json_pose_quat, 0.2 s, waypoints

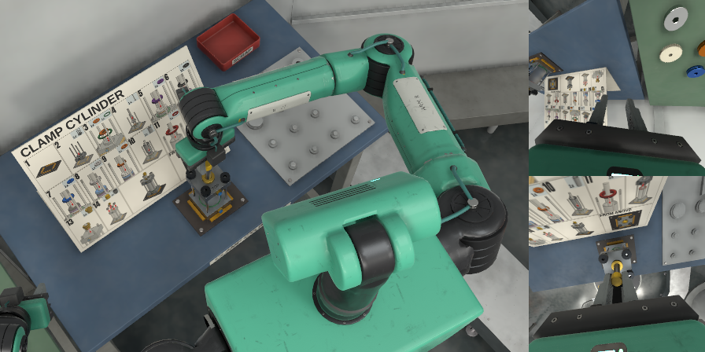R 480 17 196, 0 0 -100, 21 -98 0, 19. L 384 427 196, 59 -23 -77, 30 95 -5, 34. Base. Camera -90 230 1436, 36 -22 -91, -46 -89 4
{"right": {"position": [0.480, 0.017, 0.196], "rotation": [0.002, -0.995, -0.103, 0.000], "gripper": 0.019}, "left": {"position": [0.384, 0.427, 0.196], "rotation": [0.327, 0.134, 0.932, -0.076], "gripper": 0.034}, "base": [0.000, 0.000, 0.000]}

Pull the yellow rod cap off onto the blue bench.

{"right": {"position": [0.480, 0.016, 0.197], "rotation": [0.000, -0.995, -0.102, -0.003], "gripper": 0.016}, "left": {"position": [0.411, 0.361, 0.173], "rotation": [0.380, 0.252, 0.883, -0.116]}, "base": [0.000, 0.001, 0.000]}
